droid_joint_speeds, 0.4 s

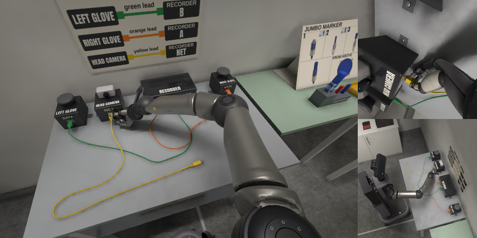R joints 88 31 70 75 112 23 -26, 653 7 45, 58 81 -8, -1 -10 -100, 7, tips 8 29 104, 20 47 105, 3 49 106, -8 36 47. Torso joints 681. Base. Head -26 50. Camera 117 -37 570, 58 -29 -76, -44 -90 0

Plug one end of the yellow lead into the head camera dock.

[-0.04, -0.03, 0.06, -0.10, 0.05, 0.05, -0.09, 1.00, 0.000, 0.000, 0.000, -0.003, -0.002, -0.002, 0.000, 0.004, 0.006, 0.000, 0.000, 0.000, 0.000, 0.000, 0.000, 0.000, 0.00, 0.00]
